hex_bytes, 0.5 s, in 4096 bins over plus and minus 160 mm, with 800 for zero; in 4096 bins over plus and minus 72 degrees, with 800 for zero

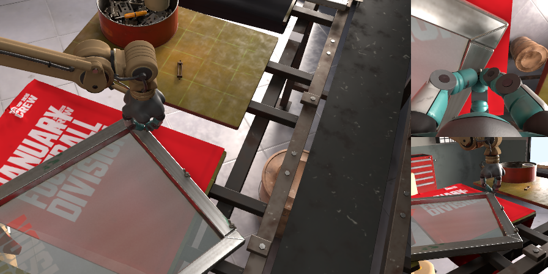R -99 939 709, 0 100 -1, 85 0 52, 4, tips 0 -14 116, 10 6 119, -9 5 118. Camera 1001, 5 81 58, 100 -6 0

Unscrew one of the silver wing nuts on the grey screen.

80A8077F97FC7FF19CFFF8008008008008008007FB7F47FC
